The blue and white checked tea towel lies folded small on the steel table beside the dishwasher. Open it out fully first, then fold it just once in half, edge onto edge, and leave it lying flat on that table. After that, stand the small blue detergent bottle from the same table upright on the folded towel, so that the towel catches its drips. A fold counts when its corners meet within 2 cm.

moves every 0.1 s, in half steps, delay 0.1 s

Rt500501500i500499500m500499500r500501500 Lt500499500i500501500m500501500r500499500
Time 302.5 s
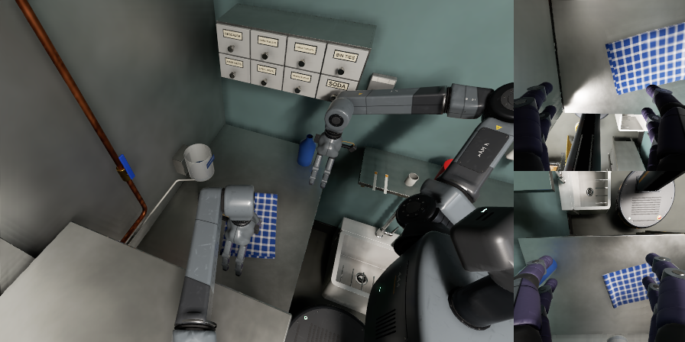C551 R569700422500600500464500407152t522413676i522587676m478587676r478413676e663601386 L492706341500600500536500593151t522588676i522412676m478412676r478588676e482638236

Rt500509500i500491500m500491500r500509500 L501490494501498503500t500491500i500509500m500509500r500491500
Rt500512500i500488500m500488500r500512500 L504474486501496506500t500488500i500512500m500512500r500488500
Rt500511500i500489500m500489500r500511500 L509450475501492510500t500489500i500511500m500511500r500489500
Rt500507499i500490499m500490499r500510499 L511426462502488515500t500492500i500511500m500511500r500489500
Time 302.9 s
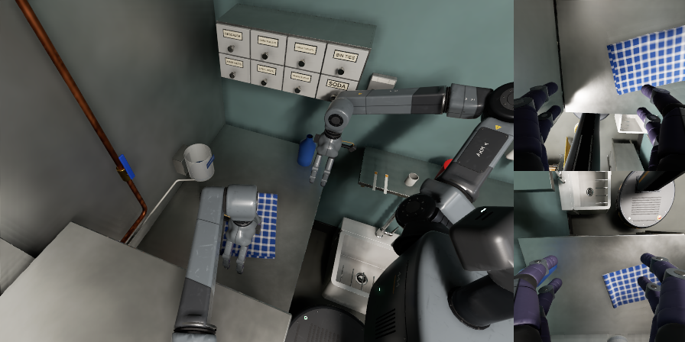C551 R569700422500600500464500407135t522423676i522577676m478577676r478423676e663601386 L492702339497600500534501594135t522577676i522423676m478423676r478577676e482636234

Rt500505500i500489500m500489500r500511500 L513410456502486520500t500495500i500511500m500511500r500489500
Rt500505500i500489500m500489500r500511500 L513404452502486520500t500495500i500511500m500511500r500489500
Rt500507500i500488500m500488500r500512500 L513404452502486520500t500494500i500511500m500511500r500489500
Rt500508500i500489500m500489500r500511500 L514404455499486521500t500493500i500511500m500511500r500489500
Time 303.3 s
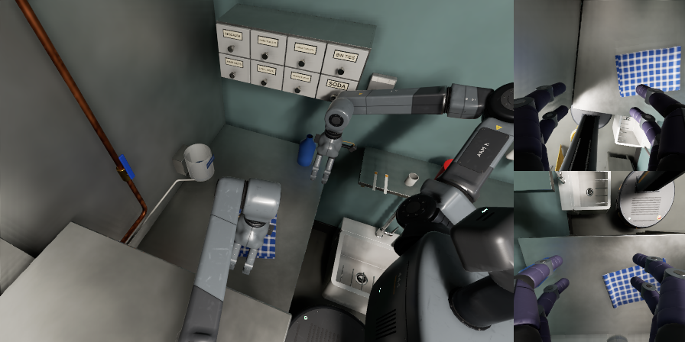C551 R569700422500600500464500407114t522431676i522564676m478564676r478436676e663601386 L495682330482598502524502597114t522569676i522436676m478436676r478564676e484625226

Rt500508500i500496500m500496500r500504500 L514404455499484521500t500492500i500511500m500511500r500489500
Rt500508500i500497500m500497500r500503500 L514404455502484520500t500492500i500512500m500512500r500488500e524440473
Rt500502500i500499500m500499500r500501500 L513404452502486520500t500491500i500512500m500512500r500488500
Rt500503500i500487499m500487499r500513499 L513404452501486522500t500491500i500512500m500512500r500488500
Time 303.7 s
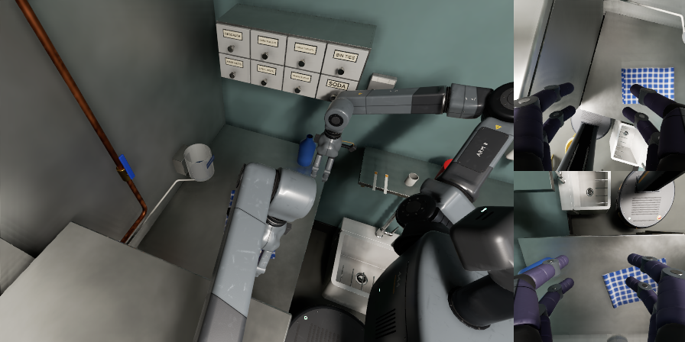C551 R569700422500600500464500407096t522441676i522556676m478556676r478444676e663600386 L498658318464593500510504599087t522558676i522452676m478452676r478548676e490610217

Rt500502500i500499500m500499500r500501500 L513406452499484521500t500491500i500512500m500512500r500488500
Rt500507500i500493500m500493500r500507500 L514404455500484519500t500491500i500512500m500512500r500488500
Rt500503500i500505500m500505500r500495500 L513406456502484520500t500489500i500512500m500512500r500488500
L512406453501484522500t500488500i500513500m500513500r500487500
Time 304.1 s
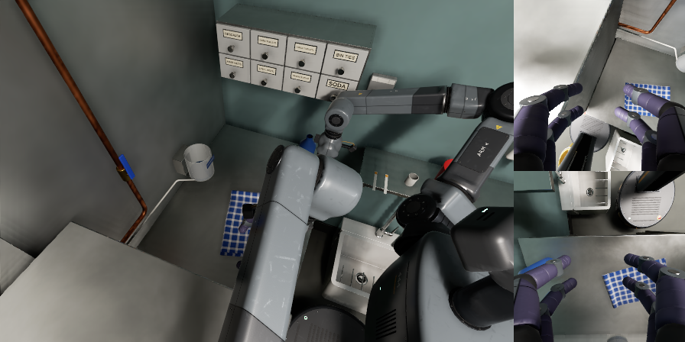C551 R569700422500600500464500407085t522446676i522550676m478550676r478450676e663600386 L500636307450587497498503600060t522545676i522466676m478466676r478534676e496599212

L512406453501486522500t500488500i500513500m500513500r500487500e548444476
L513410456502486520500t500487500i500513500m500513500r500487500e566430465
R501498498 L511426462501488517500t500487500i500506500m500506500r500494500e565438467
L510446473500490512500t500487500i500506500m500506500r500494500e550458477
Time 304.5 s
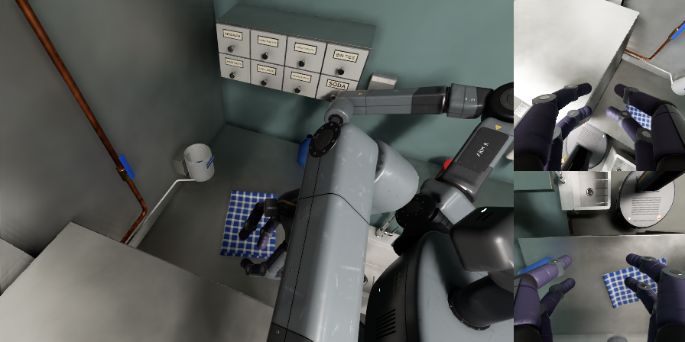C551 R569700422500600500464500407090t522445676i522554676m478554676r478446676e663601386 L502619299439579492488500599032t522531676i522479676m478479676r478521676e505590207

L504470486t500491499i500502499m500502499r500498499e529478487
L498490496499498502500t500494497i500512496m500512496r500488496
Lt500496500i500501500m500501500r500499500
L497502501t500495499i500507498m500507498r500493498
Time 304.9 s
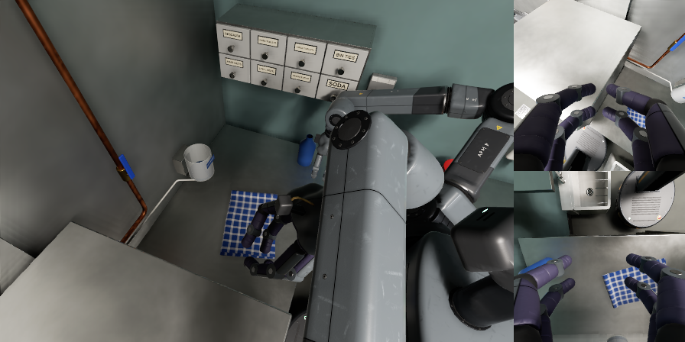C551 R569700422500600500464500407090t522445676i522554676m478554676r478446676e663601386 L503613296437577490485500599013t522519674i522487674m478487674r478513674e512584204

Lt500488496i500515493m500515493r500485493
Lt500499500i500499500m500499500r500501500
R500502500 Lt500503502i500491503m500492503r500508503
R496504500499500502500
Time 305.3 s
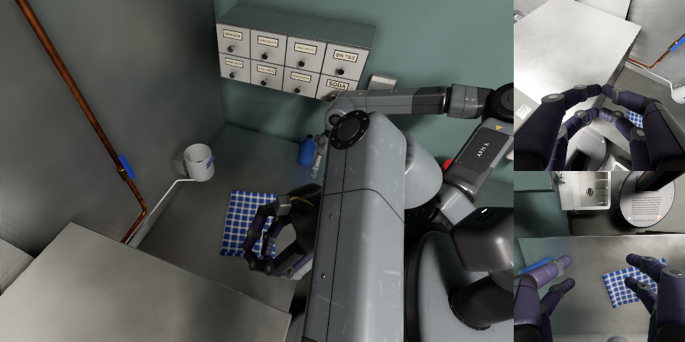C551 R569700422500600500464500407090t522445676i522554676m478554676r478446676e663601386 L503613296436577490485500599006t522515675i522489674m478488674r478512674e512584204

R493506500e505516510
R492510502496502502500e507526516 Li500498501
R490514501495502504500e503528518
R488516500495500504500e502530520
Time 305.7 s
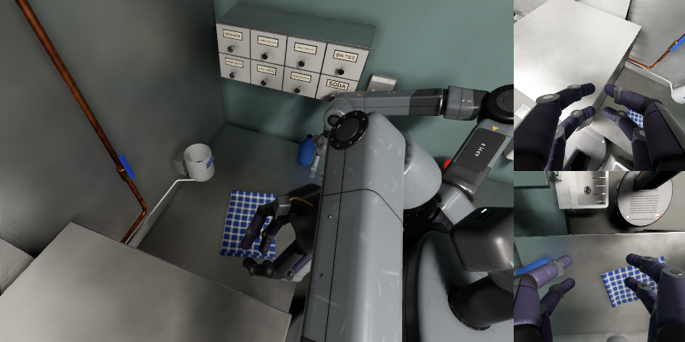C551 R567703422498600497463497407090t522445676i522554676m478554676r478446676e664605389 L503613296437577490485500599014t522516676i522483676m478484676r478516676e512584204

R484516499495500504500e501536524
R480520497493502503500e499542528
R474522496493502503500e497546531
R473526495492500505500e494550532
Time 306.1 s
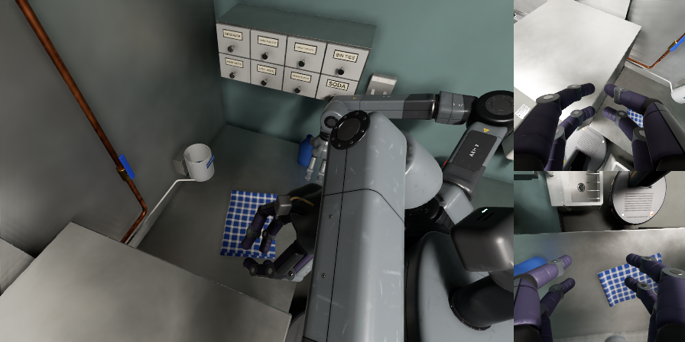C551 R564706421495600493462492408090t522445676i522554676m478554676r478446676e664612393 L503613296437577490485500599014t522516676i522483676m478484676r478516676e512584204

R466526493492498505500e492552532
R463528491493498503500e485554535
R460528489493498503500e481556535
R455528486493498503500e476556535
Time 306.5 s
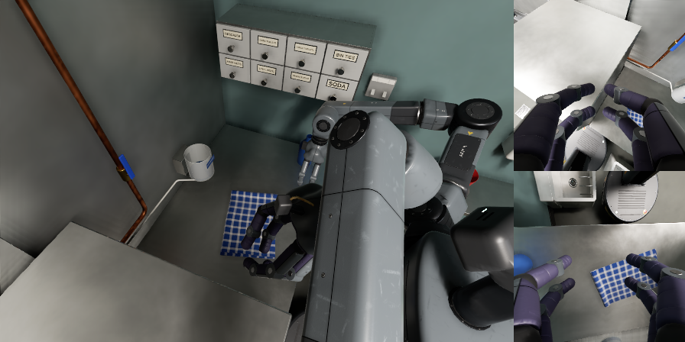C551 R555713419492599487464485408090t522445676i522554676m478554676r478446676e661627403 L503613296437577490485500599014t522516676i522483676m478484676r478516676e512584204

R449528483494496501500e468558537
R445526478496494502500e462556535
R444524477496494502500e457548532
R442520476497494501500e452546532
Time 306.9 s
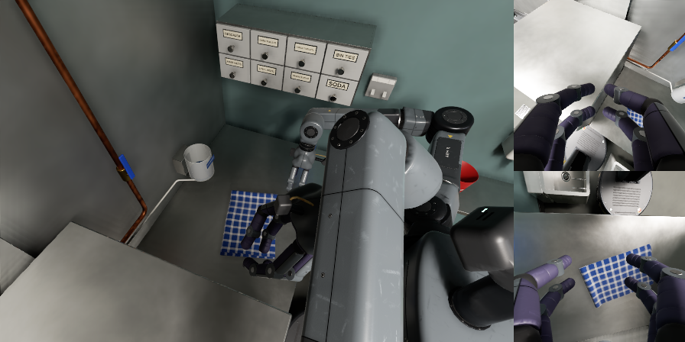C551 R544718415492598482467481408090t522445676i522554676m478554676r478446676e655636409 L503613296437577490485500599014t522516676i522483676m478484676r478516676e512583204

R439520474498492499500e448546531
R435516472500492500500e440538529
R438514471503492499500
R438508471503490499500
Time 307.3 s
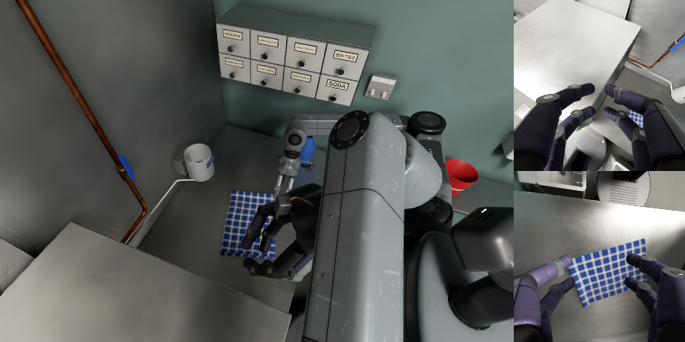C551 R529723408494598481473480406090t522445676i522554676m478554676r478446676e639648417 L503613296437577490485500599014t522516676i522483676m478484676r478516676e512584204

R439506469504490498500
R441504470506490499500e434516516 Le498500499
R444500473508492498500e436508512
R444496473510492499500e433506510
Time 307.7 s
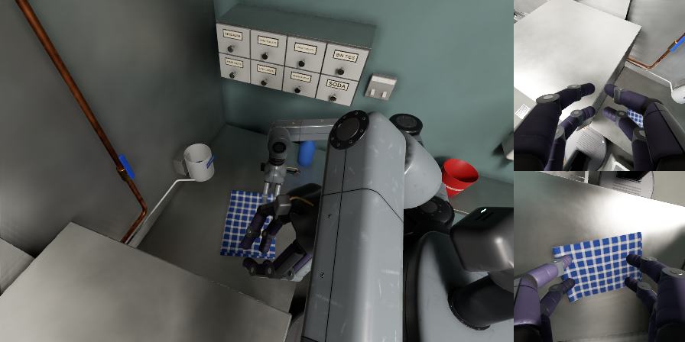C551 R518724403496599484479483404090t522445676i522554676m478554676r478446676e628652419 L503613296437577490485500599014t522516676i522483676m478484676r478516676e512584204

R449498473508490498500e441500508
R454496476508492498500e443496505
R457492478510494499500e451496503
R462492481510494499500e457494502
